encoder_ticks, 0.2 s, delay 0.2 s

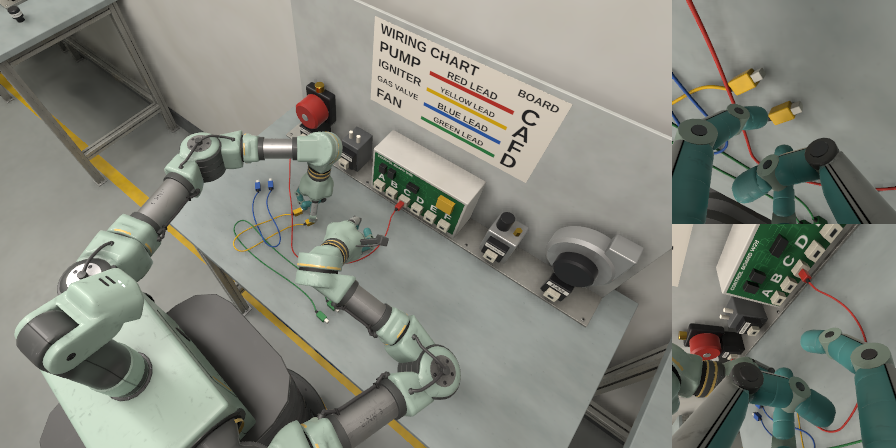R joints 71 18 -66 127 70 -122 -70, 540 19 1075, 78 29 -55, -53 -15 -83, 35, tips 0 28 102, 21 12 147, -21 12 147. L joints 85 29 -91 71 132 -118 -114, 556 213 913, -20 6 -98, 94 -28 -21, 36, tips 0 -29 102, 21 -12 147, -22 -13 146. Torso joints 376. Base. Camera 163 -315 1896, 35 39 -85, 71 -71 -3
2853,2252,1296,3488,2843,663,1251,35,0,28,102,21,12,147,-21,12,147,3015,2374,1016,2860,3549,701,756,36,0,-29,102,21,-12,147,-22,-13,146,376,0,0,2048

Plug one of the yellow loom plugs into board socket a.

2851,2252,1295,3488,2840,664,1250,35,0,28,102,21,12,147,-21,12,147,2969,2366,1019,2848,3492,747,728,36,0,-29,102,21,-12,147,-22,-12,146,377,0,0,2048
